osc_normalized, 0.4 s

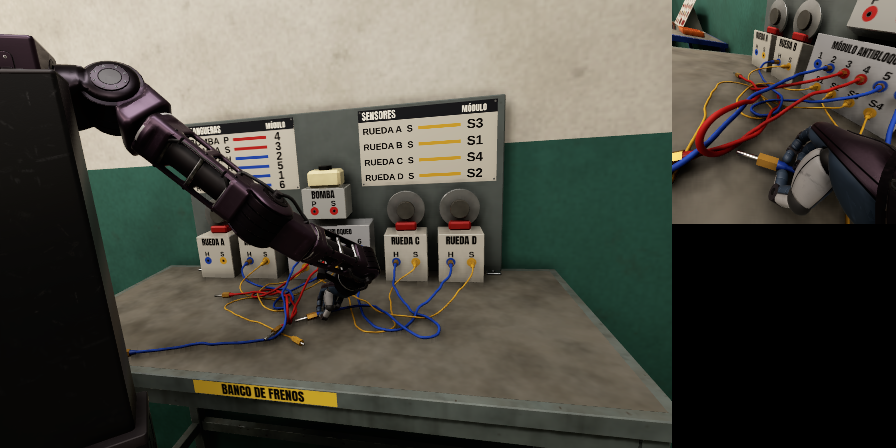R 100 -505 3, 11 43 -90, 97 -23 1, 3, tips 15 29 88, 15 52 90, 6 36 60, -8 34 54, -18 33 49. Base. Camera -688 -199 423, 88 -41 -22, -44 -90 -7

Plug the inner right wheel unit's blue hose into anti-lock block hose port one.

[0.001, -0.003, 0.000, 0.000, 0.000, 0.000, 0.70, 0.002, 0.001, 0.006, 0.000, -0.001, 0.000, 0.000, 0.000, 0.000, 0.000, 0.000, 0.000, 0.000, 0.000, 0.000, 0.000, 0.000, 0.000]
